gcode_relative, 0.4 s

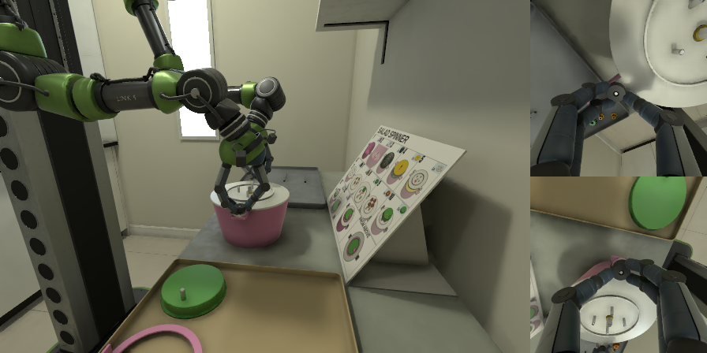R 561 -137 132, -5 -3 -100, -92 -39 6, 15, tips 0 -15 143, 12 17 146, -12 17 145. L 525 91 131, 3 4 -100, -60 -80 -5, 12, tips 0 14 144, 12 -20 147, -12 -11 145. Base. Camera 727 -580 336, -24 93 -29, 97 25 -1

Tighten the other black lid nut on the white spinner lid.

T1 G91 G1 X-0.8 Y0.5 Z0.0 A0.0 B0.1 C7.3 S0.4
T1 M100 (thumb) 0.0 -1.4 1.2
T2 G91 G1 X4.7 Y-0.2 Z0.2 A0.1 B0.1 C1.4 S0.6
T2 M100 (thumb) 0.0 20.1 9.0
T2 M100 (index) 0.0 -25.5 10.4
T2 M100 (middle) 0.0 -11.3 4.2
